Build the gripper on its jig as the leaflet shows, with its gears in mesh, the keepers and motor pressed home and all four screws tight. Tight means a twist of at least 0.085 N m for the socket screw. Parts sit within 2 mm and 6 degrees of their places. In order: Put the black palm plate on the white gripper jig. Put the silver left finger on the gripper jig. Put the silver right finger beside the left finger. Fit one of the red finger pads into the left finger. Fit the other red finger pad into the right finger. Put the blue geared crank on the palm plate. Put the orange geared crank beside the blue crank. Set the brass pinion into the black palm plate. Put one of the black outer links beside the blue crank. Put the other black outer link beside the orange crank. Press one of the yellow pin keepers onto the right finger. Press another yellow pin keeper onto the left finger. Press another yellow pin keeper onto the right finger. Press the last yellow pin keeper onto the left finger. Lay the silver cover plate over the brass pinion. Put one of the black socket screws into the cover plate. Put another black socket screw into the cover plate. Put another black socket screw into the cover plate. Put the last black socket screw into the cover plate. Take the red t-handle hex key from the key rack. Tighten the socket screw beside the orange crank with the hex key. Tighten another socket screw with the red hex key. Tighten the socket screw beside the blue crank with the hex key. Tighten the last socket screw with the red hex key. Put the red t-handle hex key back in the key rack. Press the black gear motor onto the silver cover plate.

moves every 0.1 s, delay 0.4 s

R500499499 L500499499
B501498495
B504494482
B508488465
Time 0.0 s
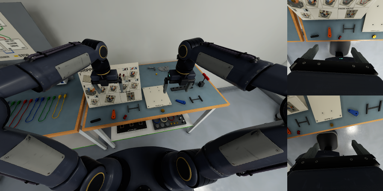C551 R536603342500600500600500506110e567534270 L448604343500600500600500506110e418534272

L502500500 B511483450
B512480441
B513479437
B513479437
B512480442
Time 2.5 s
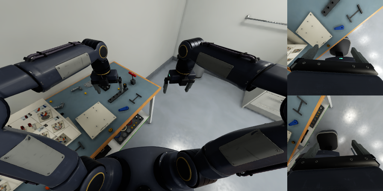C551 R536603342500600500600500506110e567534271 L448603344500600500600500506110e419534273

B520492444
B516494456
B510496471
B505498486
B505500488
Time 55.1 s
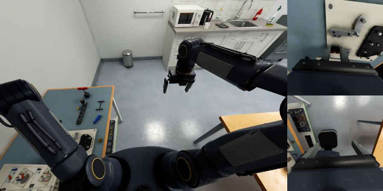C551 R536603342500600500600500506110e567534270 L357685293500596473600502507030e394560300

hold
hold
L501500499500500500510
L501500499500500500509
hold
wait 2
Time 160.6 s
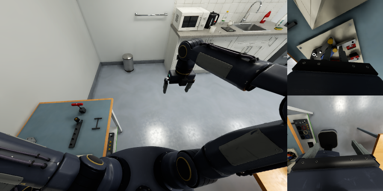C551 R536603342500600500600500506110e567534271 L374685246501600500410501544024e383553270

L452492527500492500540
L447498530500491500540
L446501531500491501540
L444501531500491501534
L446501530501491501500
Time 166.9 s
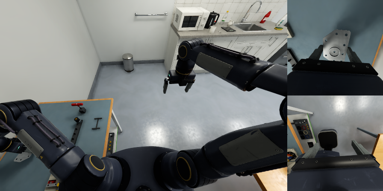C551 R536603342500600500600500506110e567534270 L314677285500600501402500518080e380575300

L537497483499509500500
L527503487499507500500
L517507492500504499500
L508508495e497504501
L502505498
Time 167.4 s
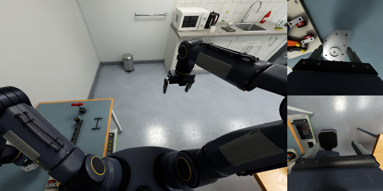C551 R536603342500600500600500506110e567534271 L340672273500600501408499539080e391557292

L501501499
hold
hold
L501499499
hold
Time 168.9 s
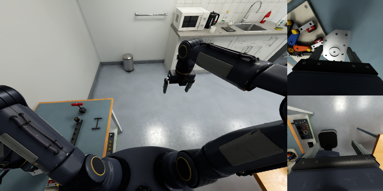C551 R536603342500600500600500506110e568534272 L346676270500600500410500544080e391557292

B537455557
B540452561
B542450563
B542450563
B539453560
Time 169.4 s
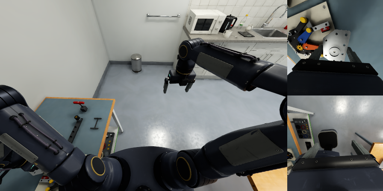C551 R536603342500600500600500506110e569534275 L346675270500600500410500544080e392556292

B538454558
B532461549
B527467541
B520474532
B514482522
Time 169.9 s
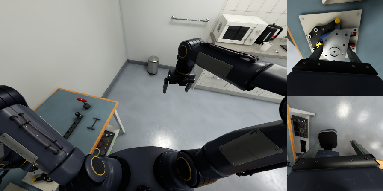C551 R536603342500600500600500506110e568534274 L345675270500600500410500544080e391557292

B506492510
hold
hold
hold
hold
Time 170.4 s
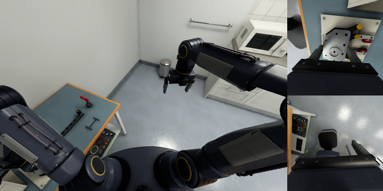C551 R536603341500600500600500506110e566534270 L345675270500600500410500544080e389556291

hold
hold
hold
L500507499
L500514499
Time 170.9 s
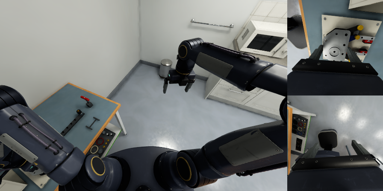C551 R536603342500600500600500506110e567534271 L346676270500600500410500544080e390557292

L500515499
L500511499
L501506499
hold
hold
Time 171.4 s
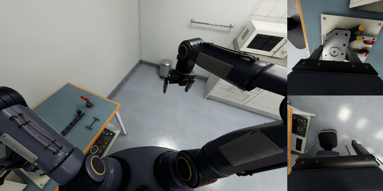C551 R536603342500600500600500506110e567534271 L346680270501600500410501544080e387560292

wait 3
L501501500
L501503500499501500500
L501504499
L501503499
L501502499
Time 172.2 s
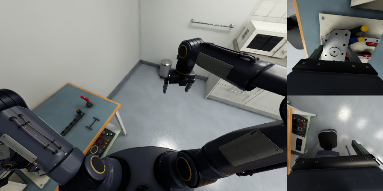C551 R536603342500600500600500506110e567534271 L345682270500600500410500544080e386561293

hold
hold
L500500500500500500510
L500500500500500500508
hold
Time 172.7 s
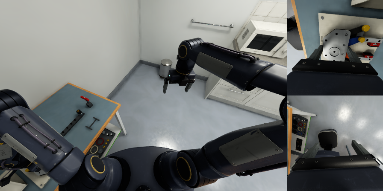C551 R536603342500600500600500506110e567534271 L345684270500600499410501545080e385562293

L501500499
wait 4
L500490500
L500482503500499500460
L500479516500494500460
L499482532501490500460
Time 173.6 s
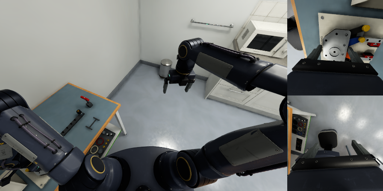C551 R536603342500600500600500506110e567534271 L346684270500600499411501545088e385562293

L496489546500486501460
L496496553500483501460
L496499558500482500469
L496500556500482500500
L496502552501484500500e516521529
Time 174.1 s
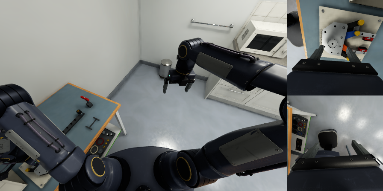C551 R536603342500600500600500506110e567534271 L345677278500600500407501537070e392559297

L497505546501486501500
L498510533500489501500
L499515524501492500500
L499515512501496500500
L500511504
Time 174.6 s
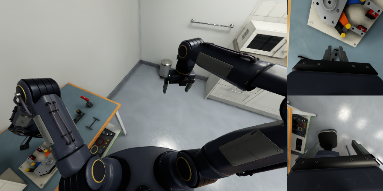C551 R536603342500600500600500506110e567534270 L343677310500600499400500504024e404569315

L500505501500499500500
hold
hold
hold
hold
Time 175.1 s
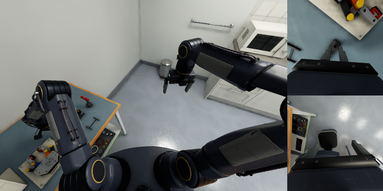C551 R536603342500600500600500506110e567534270 L343683319500600499400500494024e404576319

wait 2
L501504499
L501509499
L501510499
L500507499
L500503499501500500500
L501500499
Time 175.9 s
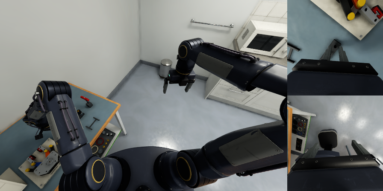C551 R536603342500600500600500506110e567534270 L343685319500600499400500494024e403577319

hold
L501499499500500501476
hold
hold
hold
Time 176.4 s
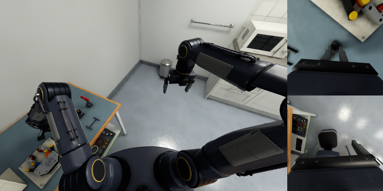C551 R536603342500600500600500506110e567534270 L343688319500600500400500494024e402578319

hold
hold
hold
hold
L500489499
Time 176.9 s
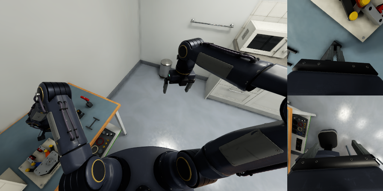C551 R536603342500600500600500506110e567534270 L343688319499600500400499493008e402578320

L500478497500498500500
L501471487500490500500
L501472473500479499500
L499479457500466500500
L499488444500455500500e494495493
L499493437500449500500e489501494
L499495436499448500500
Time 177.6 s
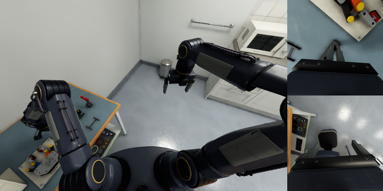C551 R536603342500600500600500506110e567534270 L343679315499600500402499483008e404571316

L499496438499450500500
L499496442500453500500
L500496451500460500500
L500498458499466500500
L500504467499474501500
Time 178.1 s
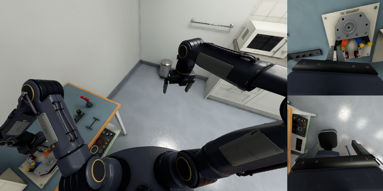C551 R536603342500600500600500506110e567534270 L341673284500600500451500413008e398570312

L500509474500480500500e484514495
L500512485500488500500
L501512493
L501507498
L501502499500500500500
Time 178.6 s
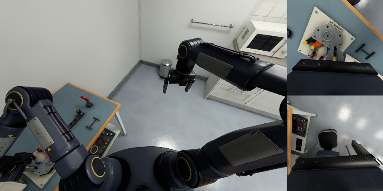C551 R536603342500600500600500506110e567534271 L340674262500600499514499401008e388575307

hold
hold
hold
hold
hold
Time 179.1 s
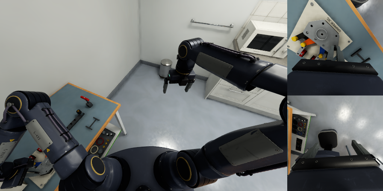C551 R536603342500600500600500506110e567534270 L340678259500600499521499402008e386577307

L501501500
L501503500
L501504500
L501504499
L501506499
L501507499
L500504499
hold
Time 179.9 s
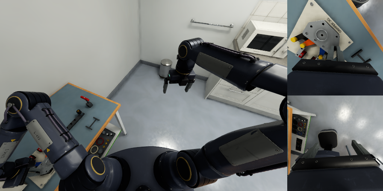C551 R536603342500600500600500506110e567534270 L340680259500600499521499402008e385578307

hold
L500500499500524500500
L500500499500548500500e499489492
L500500499501557500500
L500500500501558500500
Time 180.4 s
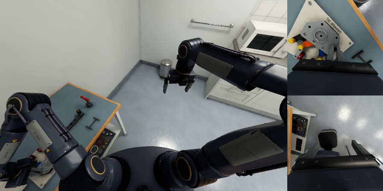C551 R536603342500600500600500506110e567534270 L340682259500600499521499402008e384580307

L500500500500558500500e498487487
L500500500500559500500
L500500500501559500500
L500500500501559500500e497487483
L500500500501559500500
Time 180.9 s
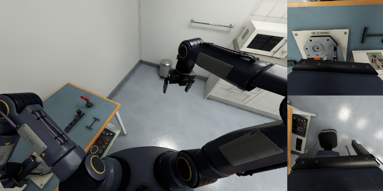C551 R536603342500600500600500506110e567534271 L340682259500600499429499430008e383573301

L501500501501559500500
L501500501500557500500
L501500501500558500500
L501500501501559500500
L501500501501558499500e497493482
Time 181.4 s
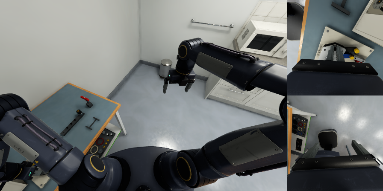C551 R536603342500600500600500506110e567534271 L340682259499600500405499532008e381565291

L502500501500558499500
L502500500500559500500
L502500500500559500500
L502500500500559499500
L502500500500558499500
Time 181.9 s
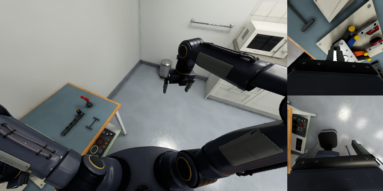C551 R536603342500600500600500506110e567534271 L340682259500600500484500599008e380560282

L502500500500558500500
L502500500501559500500e499497485
L502499499500559499500
L501499499500558500500
L501499499500558500500
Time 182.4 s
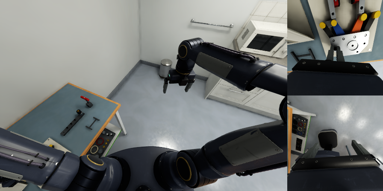C551 R536603342500600500600500506110e567534271 L340682260500600500581500559008e379557271

L501499499500557500500
L501499499500554500500
L501499499500534500500
L500499499500513500500
hold
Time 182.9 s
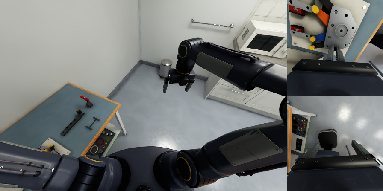C551 R536603342500600500600500506110e567534271 L340682260500600499589499455008e379555263

hold
L500499499500500500510
L500499499500500500508
hold
hold
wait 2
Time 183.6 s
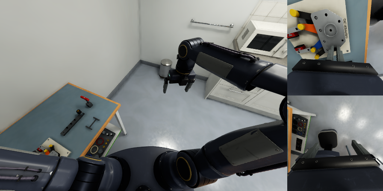C551 R536603342500600500600500506110e567534271 L340682260500600499571499430008e378555261

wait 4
L502500499
hold
hold
hold
L501490501500498500500
L501481504500495500507
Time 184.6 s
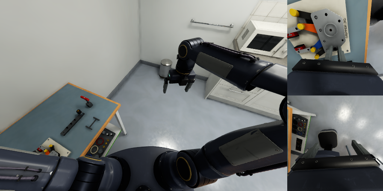C551 R536603342500600500600500506110e567534271 L340682259500600499571499430016e378555261

L502481513500483500500
L503486524500470500500
L504492533500459500500
L503497538500453501500
L504500540500450501500e506503533
L504500540500449500500e507504535
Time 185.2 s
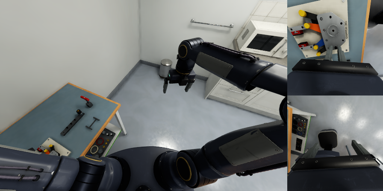C551 R536603342500600500600500506110e567534271 L341676264500600499583499444024e383551264

L504499540500449500500e509505534
L504499539500449500500e511507534
L504500539500450501500
L503500540500449501500
L503499539501449500500
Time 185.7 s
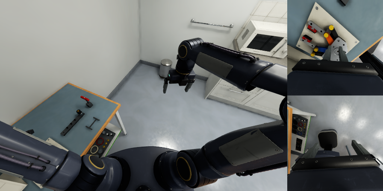C551 R536603342500600500600500506110e567534271 L343675285500600499595500530023e388552281

L504499539501449500500
L504500538500452500500
L504500537500453500500
L503502531500459501500
L503506526501466501500
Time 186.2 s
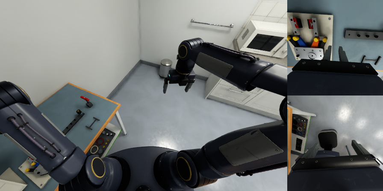C551 R536603342500600500600500506110e567534270 L345675306500600500530500595023e396558299

L503513520501474500500e508520521
L501516513500482500500e503520517
L501516508500490500500e499515511
L500512502501496500500e497509505
L500507499e498505502
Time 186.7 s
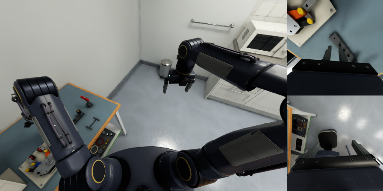C551 R536603342500600500600500506110e567534270 L347677324500600500456500590023e404567313

Le500502501
hold
hold
hold
hold
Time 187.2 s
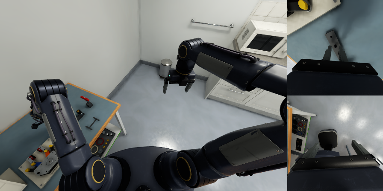C551 R536603342500600500600500506110e567534270 L347684327500600500445500583023e403572316

hold
L500504499
L499508499
L499509499
L499506499
L500503499
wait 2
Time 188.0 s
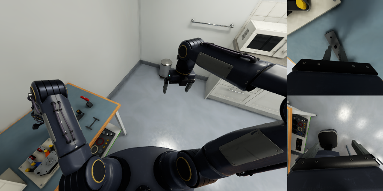C551 R536603342500600500600500506110e567534270 L347686327500600500445500583023e402574317

L501499499500499500477
hold
hold
hold
hold
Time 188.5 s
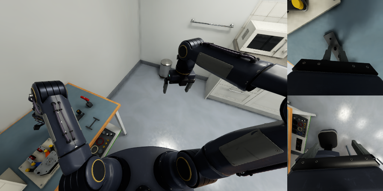C551 R536603342500600500600500506110e567534270 L346688327500600500445500583023e401574317

hold
hold
hold
L500490499
L501480498500498500500
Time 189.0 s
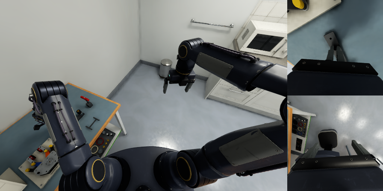C551 R536603342500600500600500506110e567534270 L346688327500600500444500583008e402574317

L502472491500490500500
L502471483500480500500
L502478472500466500500
L503488463499456500500
L503494459499450500500
L503496459500449500500
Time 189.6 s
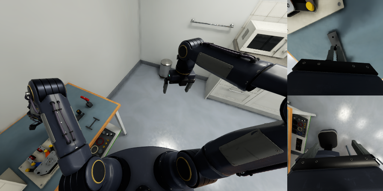C551 R536603342500600500600500506110e567534270 L347679325500600500436500577008e404570315

L503497458500448500500e500502501
L503497457500448500500e499504503
L503497458500449500500
L503497458500449500500
L503497458499449500500
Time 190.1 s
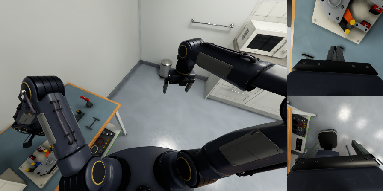C551 R536603342500600500600500506110e567534270 L347674302500600500400500491008e406564313

L503497458499449500500
L504497459499450500500e489510500
L503497462500453500500e487511500
L503498466500458500500e486510498
L502500470500464500500e486509497
